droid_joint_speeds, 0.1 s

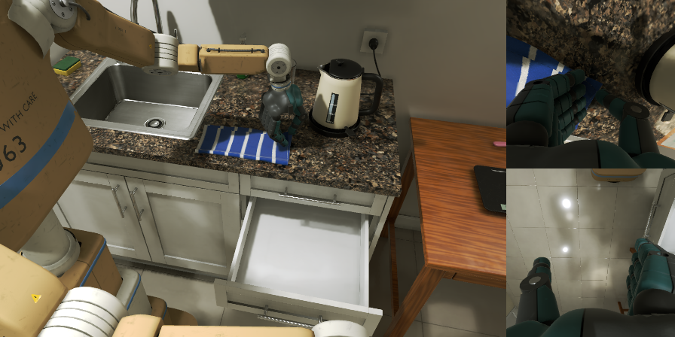R joints 51 13 51 14 -100 -84, 662 -241 1032, 0 0 -100, 0 100 0, 156, tips 0 -96 181, 43 93 184, 14 93 184, -14 93 184, -43 93 184. L joints 15 46 69 42 -82 -160, 496 590 950, 12 6 -99, 86 50 14, 18, tips 0 24 180, 43 -21 183, 14 -21 183, -14 -21 183, -43 -21 183. Torso joints 719. Camera 595 -426 1784, -14 69 -71, 98 20 0

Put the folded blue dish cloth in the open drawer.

[0.00, 0.00, 0.01, 0.00, 0.00, 0.00, 0.00, 0.000, 0.000, 0.000, 0.000, 0.000, 0.000, 0.000, 0.000, 0.000, 0.000, 0.000, 0.000, 0.000, 0.000, 0.000, 0.17, -0.02, -0.25, -0.03, 0.03, -0.12, 0.87, 0.000, 0.000, 0.000, 0.000, 0.000, 0.000, 0.000, 0.000, 0.000, 0.000, 0.000, 0.000, 0.000, 0.000, 0.000, 0.000]
